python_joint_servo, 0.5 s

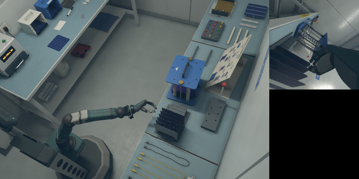R joints 54 25 80 -18 -79, 485 -634 154, 0 -100 -6, 98 -1 19, 10, tips 15 34 124, 24 59 125, 6 59 125. Torso joints 237. Base. Camera -92 -1017 1564, 40 35 -85, 44 -89 -16
arm.servo_j([0.941, 0.431, 1.390, -0.317, -1.383])
arm.gripper.move(0.010)
arm.move_thumb(0.015, 0.034, 0.124)
arm.move_index(0.024, 0.059, 0.125)
arm.move_middle(0.006, 0.059, 0.125)
torso.move(0.237)
base.move(0.000, 0.000, 0.000)

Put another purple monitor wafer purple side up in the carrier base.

arm.servo_j([0.932, 0.594, 1.293, -0.321, -1.562])
arm.move_index(0.023, 0.059, 0.125)
